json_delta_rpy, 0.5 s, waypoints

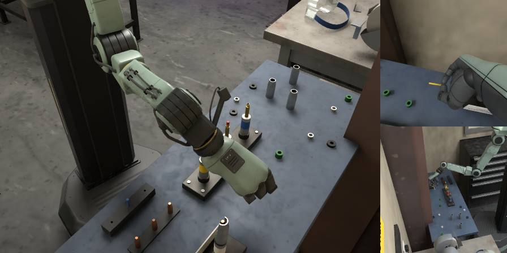R 692 61 102, -4 40 -92, 99 11 0, 0, tips 22 43 128, 26 62 131, 8 52 82, -13 50 73. Base. Camera 1004 -349 767, -57 42 -70, 60 80 0

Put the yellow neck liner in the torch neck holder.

{"arm": {"position": {"x": -0.3, "y": -0.1, "z": 92.6}, "rotation": {"roll": 0.3, "pitch": 0.3, "yaw": 0.5}, "thumb": {"thumb_x": 1.0, "thumb_y": 4.0, "thumb_z": -1.0}, "index": {"index_x": 0.0, "index_y": -4.0, "index_z": -2.0}, "middle": {"middle_x": 0.0, "middle_y": 1.0, "middle_z": -3.2}, "ring": {"ring_x": 0.0, "ring_y": 1.0, "ring_z": -3.2}}}
